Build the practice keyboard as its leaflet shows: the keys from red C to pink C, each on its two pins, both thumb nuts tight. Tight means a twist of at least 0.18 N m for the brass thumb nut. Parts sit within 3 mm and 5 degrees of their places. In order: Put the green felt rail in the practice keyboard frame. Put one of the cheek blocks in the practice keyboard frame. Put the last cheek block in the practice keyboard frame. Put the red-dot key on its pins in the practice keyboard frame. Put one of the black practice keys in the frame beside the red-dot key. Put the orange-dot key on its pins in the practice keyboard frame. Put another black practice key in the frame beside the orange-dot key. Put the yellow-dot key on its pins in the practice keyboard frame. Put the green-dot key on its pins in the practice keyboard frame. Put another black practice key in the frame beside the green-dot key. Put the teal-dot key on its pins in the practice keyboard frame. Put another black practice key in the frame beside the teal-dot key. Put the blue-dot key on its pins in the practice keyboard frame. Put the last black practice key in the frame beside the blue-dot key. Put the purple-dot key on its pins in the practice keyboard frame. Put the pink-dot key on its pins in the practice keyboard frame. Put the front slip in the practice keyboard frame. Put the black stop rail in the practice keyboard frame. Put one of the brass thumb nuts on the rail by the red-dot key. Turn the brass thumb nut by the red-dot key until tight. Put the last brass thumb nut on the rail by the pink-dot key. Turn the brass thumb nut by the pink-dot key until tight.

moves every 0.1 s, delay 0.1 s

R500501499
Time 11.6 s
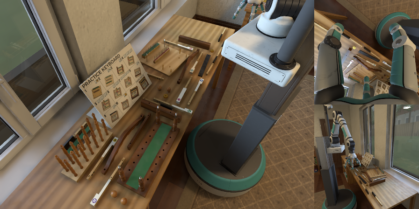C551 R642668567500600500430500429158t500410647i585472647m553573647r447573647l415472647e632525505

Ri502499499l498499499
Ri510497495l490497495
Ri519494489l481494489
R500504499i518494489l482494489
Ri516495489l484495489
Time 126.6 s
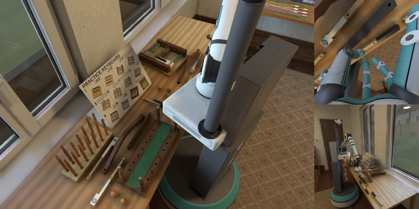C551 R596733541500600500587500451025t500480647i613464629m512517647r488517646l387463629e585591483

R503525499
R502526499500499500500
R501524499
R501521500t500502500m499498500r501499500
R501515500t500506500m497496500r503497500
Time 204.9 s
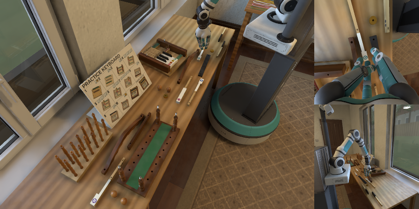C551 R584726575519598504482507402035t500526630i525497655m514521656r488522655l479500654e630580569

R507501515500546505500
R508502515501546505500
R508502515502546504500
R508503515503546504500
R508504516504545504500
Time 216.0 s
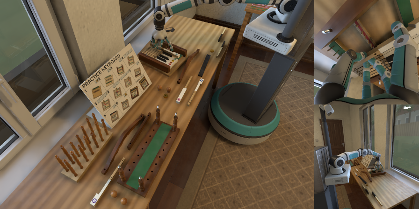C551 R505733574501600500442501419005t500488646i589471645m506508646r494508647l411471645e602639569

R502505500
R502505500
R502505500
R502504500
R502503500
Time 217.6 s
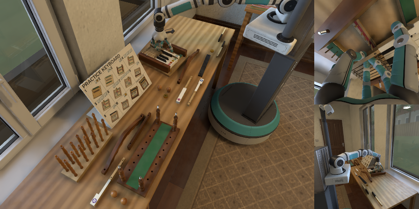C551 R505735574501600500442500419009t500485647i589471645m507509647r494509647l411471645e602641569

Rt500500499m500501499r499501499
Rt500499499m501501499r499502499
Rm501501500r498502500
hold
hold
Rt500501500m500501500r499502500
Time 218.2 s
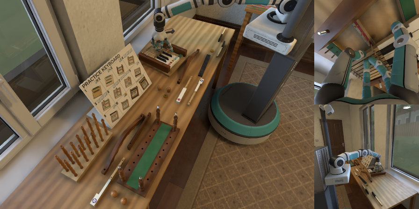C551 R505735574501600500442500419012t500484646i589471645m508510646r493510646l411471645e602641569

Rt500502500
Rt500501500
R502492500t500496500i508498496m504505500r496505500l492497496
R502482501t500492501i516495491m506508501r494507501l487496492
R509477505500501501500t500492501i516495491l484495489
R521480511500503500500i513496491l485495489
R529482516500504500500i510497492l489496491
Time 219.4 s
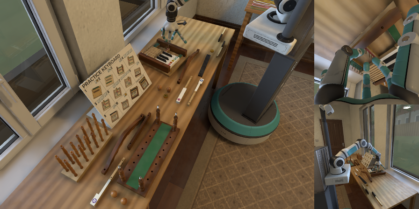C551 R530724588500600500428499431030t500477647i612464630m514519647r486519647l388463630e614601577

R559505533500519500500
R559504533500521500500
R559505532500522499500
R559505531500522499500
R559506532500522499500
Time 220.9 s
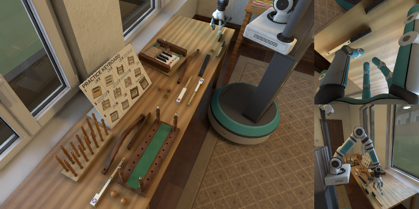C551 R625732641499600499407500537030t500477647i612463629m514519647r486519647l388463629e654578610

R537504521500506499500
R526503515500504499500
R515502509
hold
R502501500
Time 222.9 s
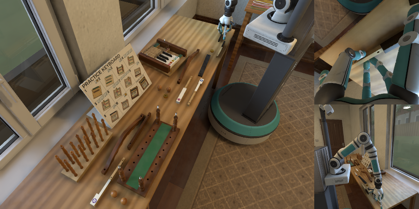C551 R638749650500600499410500544014t500484647i612463629m509512647r491512646l388463629e654590624

Rt500502500m497495500r503496500
Rt500502499m499498499r501499499
Rt500513492i499501501m493490492r507491493l501500501
Rt500523484i496502504m488483485r512484486l503501503
Rt500528479i494502505m485479481r515480482l505502504
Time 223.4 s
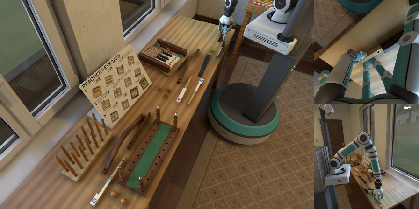C551 R638749650500600499410500544008t500487647i612463630m507509647r493510647l388463629e654590624

R501495500i494502505r514481483l506502505
R501486500t500526481i494502505m486480483l506502505
R492479495501499500500i494502505r513481484l506502505
R477478488500497500500i494502505l506502504
R463480480500494500500i494502504l506502504
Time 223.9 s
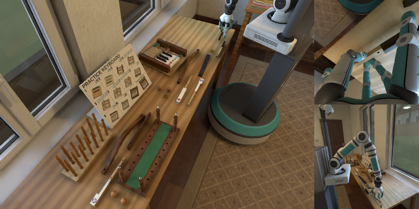C551 R637744649500600500410500544005t500488646i604466637m506509646r494509646l395466635e655586621

R453484474500491500500i497501502l506502504
R448487471500488500500l506502504
R447489470500486500500i498501501l506502503
R446489470499484501500l506502503
R446489469499482501500
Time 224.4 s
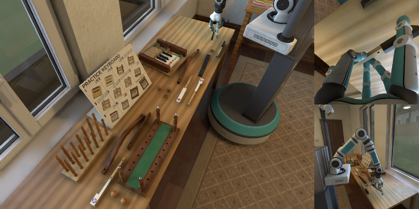C551 R609734634501600500403501524005t500488646i598468641m506509646r494509646l405469642e642582603

R446489470499480501500i496501502l503501502
R446489470500479500500
R446489470500479500500i496501502l503501502
R447489469499479501500
R447489469499479501500i497501501m487479483
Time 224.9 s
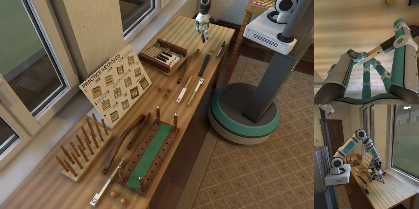C551 R579728618501600501401501486005t500488646i593470643m506509646r494509646l410471644e632584591

R446489470499478501500
R446489470500478501500i497501501
R446488470500479501500
R446488470500480500500
R447489470499481500500
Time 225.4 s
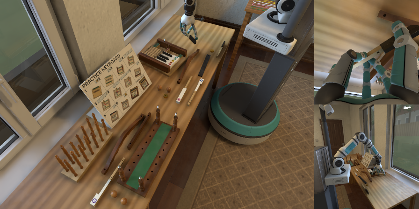C551 R552722603500600500413501451005t500488646i590471645m506508646r494509646l411471645e623590583

R447489470499482501500
R447489471500483501500
R449492471500486501500
R452497473500489501500
R458505476500491501500
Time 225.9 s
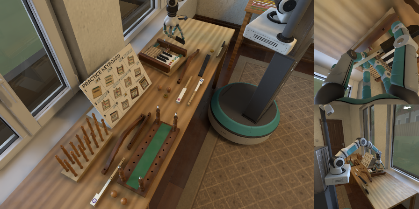C551 R520717585501600500434501425005t500488646i590471645m506508646r494509646l411471645e609610574

R466516481500493501500
R476524488499495501500
R487524494
R496518498r512481485
R500508500
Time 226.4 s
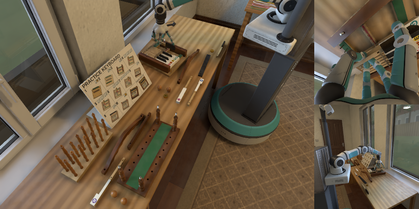C551 R506726578501600500442501419005t500488646i589471645m506508646r494509646l411471645e603632571

R501502500
hold
R502500500
hold
hold
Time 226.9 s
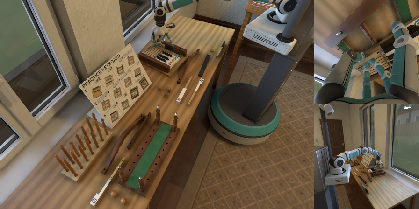C551 R506728578500600500442500419005t500488646i590471645m506508646r494509646l411471645e603632571

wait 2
R501502500
R500504500500500499500
R500505500500501498500
R502505500500501498500
R502505500
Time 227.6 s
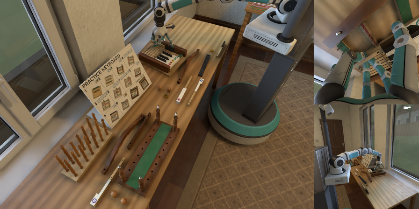C551 R506729578502600500441501419005t500488646i589471645m506508646r494509646l411471645e602637571

R502505500
R502505500
R502505500m488478483r511480485
R502505500
R501505500
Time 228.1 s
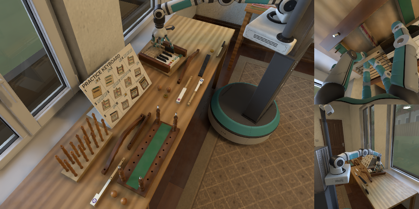C551 R506732578503600500441501419005t500488646i589471645m506508646r494509646l411471645e602639571

R501505500
R502505500
R502504500
R502504500
R502504500
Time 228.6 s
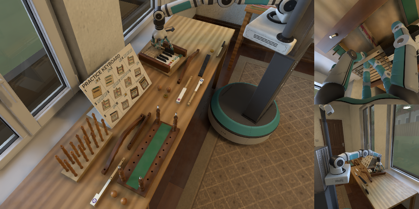C551 R506735578503600500441501419005t500488646i589471645m506508646r494508646l411471645e602642571

R502504500
hold
hold
R501500500
hold
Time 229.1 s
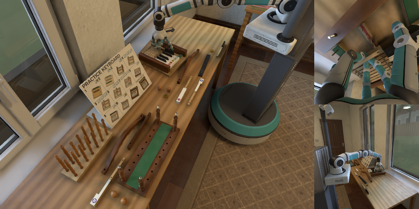C551 R506735578503600500441501419005t500488646i589471645m506508646r494508646l411471645e602643571

hold
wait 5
Rt500523484m490481486r509483488
R502501500t500510494m496492495r504493496
R503502500t500499500m500501500r500501500
hold
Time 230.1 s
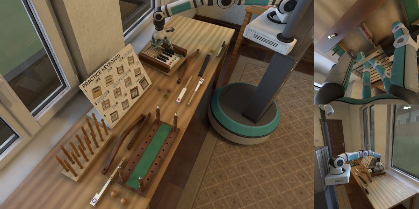C551 R506735578503600500441501419007t500487646i589471645m506508646r494509646l411471645e602643571

Rm501501500r500501500
Rt500500499r500501500
Rt500499499m502502500r499502500
Rt500499499
Rm501501500r499501500
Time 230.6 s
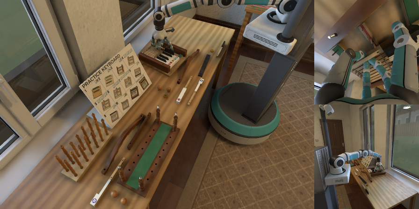C551 R506735578503600500441501419011t500485646i589471645m507510646r493510645l411471645e602643571

Rr499501500
hold
Rm501501501
Rt500499500m502502501r498502500
R502494500t500495501i509497495m506508501r495507501l491497495
R503484499t500492501i516495491m509512501r494509501l487496492
R507476489500497500500t500494501i516495490m507509501r496507501l487496492
R514474476500493500500i514495490m503504501l488496492
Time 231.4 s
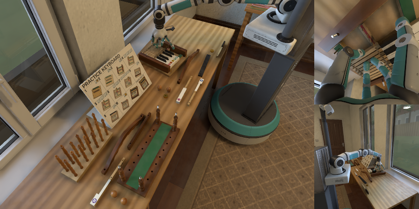C551 R507730576503600500442501418029t500478647i603467638m514519646r487518646l400468639e602635570

R521480460500488500500t500499500i509497492m500500501l491497494
R527489449500483500500m499499500l493497495
R530497443500477500500i503499497l494498495
R530501442500473500500
R530502442500470500500i502499499
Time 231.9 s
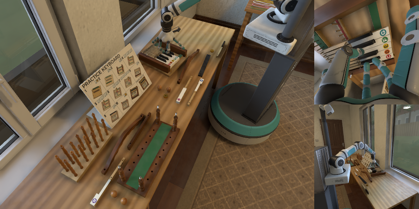C551 R520724549502600501474502403031t500477647i612464630m514519647r487519646l389464631e608613557

R530502442500468500500
R531502443499466500500l499500499
R531503443499465500500
R531503444499465500500
R531502443499465500500
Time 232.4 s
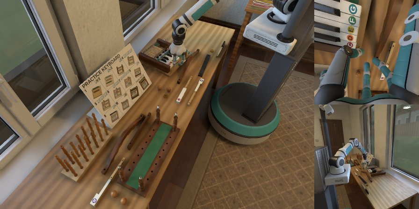C551 R536726518501600502537501407031t500477647i613463629m514519647r487519646l387464629e615604542

R530503443499467500500
R530503443499469500500
R530504444499472500500
R529504445499476500500
R526506451499481500500
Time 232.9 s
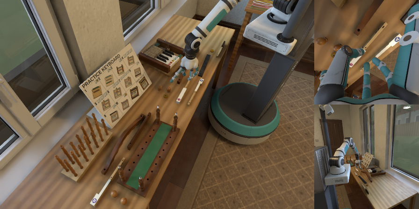C551 R551727488500600501581501441031t500477647i613463629m514519647r487519646l387464629e622603527

R521508460499486500500
R515511472500492500500
R510513482500496500500
R505510492
R502504498
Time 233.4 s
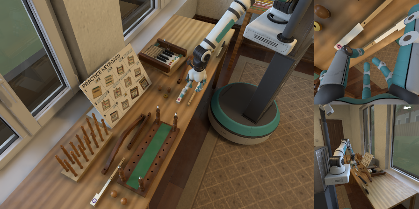C551 R558732473500600501589501454031t500477647i613463629m514519647r487519646l387464629e624607519

hold
hold
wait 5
R501509501
R501519501499499500500
R500525501499498500500
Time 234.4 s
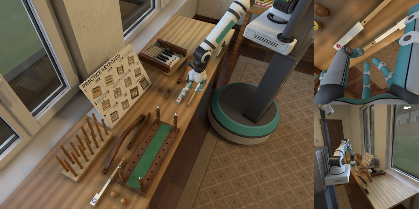C551 R559735473500600501589500454031t500477647i613463629m514519647r487519646l387464629e623610518

R500525501
R500524500
R501520500t500502500m499498500r500499500
R501514500t500505500m497495500r502496500
R501510501
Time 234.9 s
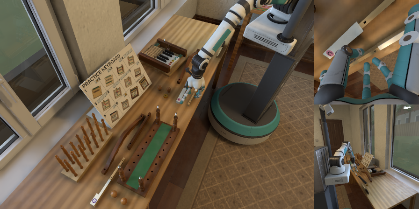C551 R558747473500600500589500455029t500478647i613463629m513519647r487519646l387464629e621617517

R501506501t500505500m497495500r503496500
R501503501t500505500m496495500r503496500
Rt500505500m496495500r503496500
Rt500505500m496495499r503496500
Rt500505500m496495499r503496500
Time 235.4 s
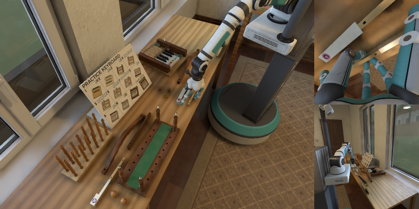C551 R558749473500600500589500455015t500485647i613463629m509512647r490514647l387464629e620618517

Rt500501500m499498499r503496500
Rt500500499m500499499r503496500
Rt500507496i499500501m496494496r503496497l501500501
Rt500519489i497501503m490487491r508489491l505501504
R501499500t500527481i494502505m486480484r513482484l506502505
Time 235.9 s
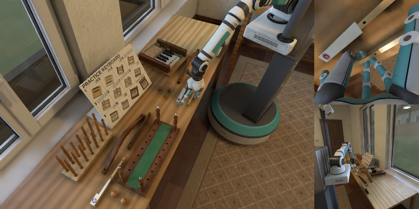C551 R558749473500600500589500455009t500487647i613463629m507510647r493510647l388464629e620618517

R501491501t500528480i493503506m485478483r514480483l506502505
R501481502i494502505m486478482l506502505
R498470506500501500500i494502505l506502505
R494463514500504500500i494502505l506502504
R487463529500510500500i494502504l506502504
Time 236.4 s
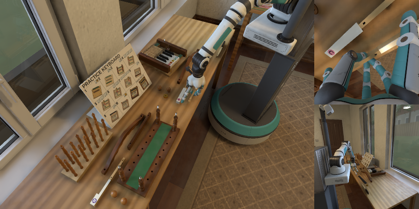C551 R558740475500600500589500454006t500490646i604466637m506510646r494510646l397466637e622609520

R480469543500515500500l506502504
R475479552500520500500l507502504
R474486555501524500500i496501502l507502504
R474490557501528499500t500526481i494502503r513480483l506502504
R474491557500530499500i494502503m487478482l506502503
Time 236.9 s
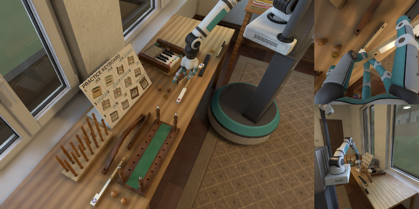C551 R546727500500600500568500426006t500490646i597468641m506510646r494510646l406469643e619601535

R474491557500532500500i495502503l504501502
R474491557501533500500i495502502l501501500
R475490557501533500500l501500500
R475490557500533500500
R475489557500533500500
